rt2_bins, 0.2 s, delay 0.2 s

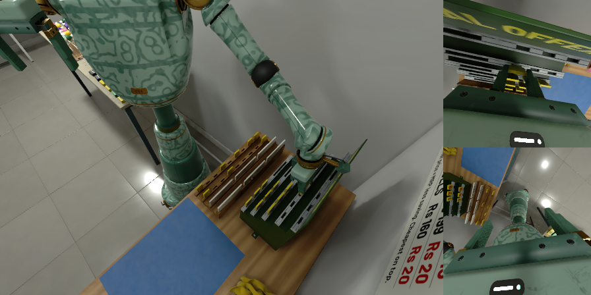R 342 -64 714, 0 0 -100, 0 -100 0, 110. L 443 579 344, 16 18 -97, 74 -67 0, 35. Base. Camera 728 337 959, -57 -4 -82, -3 100 -3

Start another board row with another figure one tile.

0 128 128 128 128 128 128 0 128 128 128 128 128 128 197 128 128 128
